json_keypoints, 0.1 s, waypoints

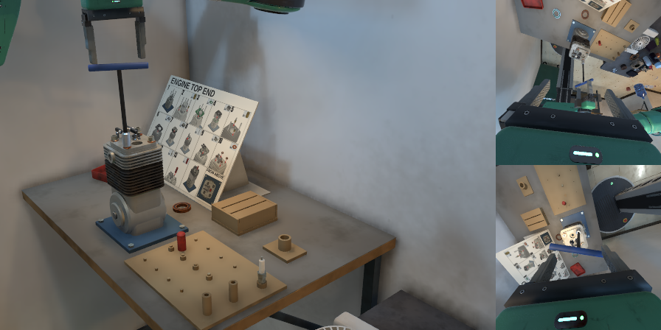R 359 -122 416, 0 0 -100, -93 37 0, 90. L 603 -60 559, -55 -7 -83, -1 -100 9, 110. Base. Camera -347 -987 610, 74 56 -38, 60 -80 -1
{"right": {"points": [358.7, -121.5, 535.7, 410.2, -141.8, 415.9, 307.9, -101.4, 415.5]}, "left": {"points": [669.5, -52.3, 658.5, 602.6, -125.2, 564.5, 604.1, 4.2, 553.0]}, "base": [0.0, 0.0, 0.000]}

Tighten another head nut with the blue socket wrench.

{"right": {"points": [358.8, -121.8, 535.5, 411.1, -102.8, 415.8, 308.2, -141.6, 415.2]}, "left": {"points": [669.9, -53.6, 658.2, 602.8, -125.2, 563.4, 604.3, 4.4, 553.5]}, "base": [0.9, -0.3, 0.000]}
